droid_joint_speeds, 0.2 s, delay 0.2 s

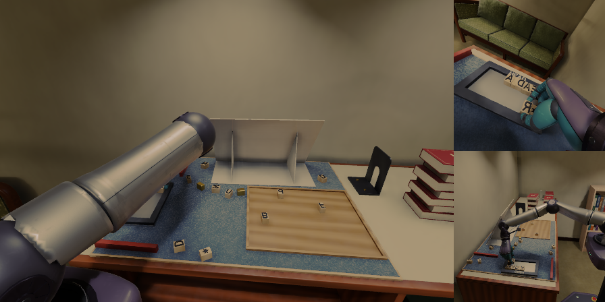R joints 24 84 55 47 -20 79 -81, 620 62 42, -29 -1 -96, -3 100 0, 15, tips 15 26 124, 15 68 126, 7 45 63, -10 43 56, -22 42 51. Torso joints 722. Base. Camera -75 -257 544, 89 8 -44, 9 -100 -1

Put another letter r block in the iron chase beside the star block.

[0.11, -0.20, 0.03, 0.21, 0.07, -0.12, 0.18, 0.71, 0.000, -0.014, 0.000, 0.000, 0.012, 0.000, 0.000, -0.003, 0.027, 0.000, -0.011, 0.019, 0.001, -0.011, 0.018, 0.000, 0.000, 0.000, 0.00]
